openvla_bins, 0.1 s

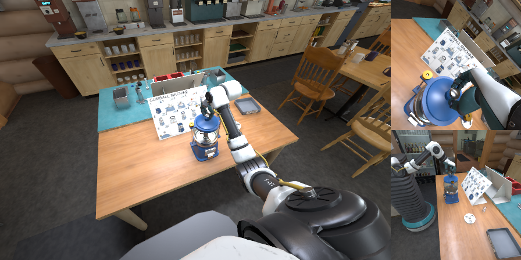R 64 -77 768, 2 67 75, -57 -61 55, 23, tips 15 28 124, 24 67 125, 6 65 124, -9 41 58, -21 41 52. Base. Head -25 48. Camera 838, 0 -67 -74

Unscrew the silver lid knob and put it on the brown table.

128 127 128 129 100 97 20 128 132 126 127 126 127 128 126 128 128 128 128 128 129 127 128 128 128 128 128
